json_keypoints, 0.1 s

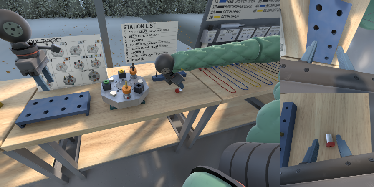R 537 -465 61, 5 -63 -77, -100 -7 0, 44. L 651 152 175, 0 0 -100, -99 17 0, 51. Base. Camera 137 -36 459, 69 -31 -65, -41 -91 0
{"right": {"points": [531.1, -389.2, 153.2, 568.8, -463.1, 60.7, 504.7, -467.7, 60.6]}, "left": {"points": [650.6, 152.3, 294.8, 616.3, 158.2, 174.6, 686.1, 146.5, 175.0]}, "base": [0.0, 0.0, 0.000]}

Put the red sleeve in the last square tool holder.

{"right": {"points": [529.8, -380.1, 146.4, 567.4, -460.2, 59.3, 503.3, -464.6, 59.4]}, "left": {"points": [650.1, 152.3, 294.9, 616.0, 158.3, 174.7, 685.8, 146.5, 175.1]}}
